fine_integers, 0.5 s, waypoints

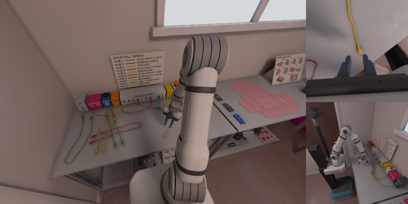R 402 -67 84, -22 26 -94, -77 -64 0, 28. Base. Camera 3 132 727, 70 -16 -70, -22 -97 0
40154,-6667,8398,-26789,12519,4666,2788,0,0,0

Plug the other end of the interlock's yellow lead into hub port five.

36902,-4436,6386,-28266,9683,4969,2788,0,0,-1
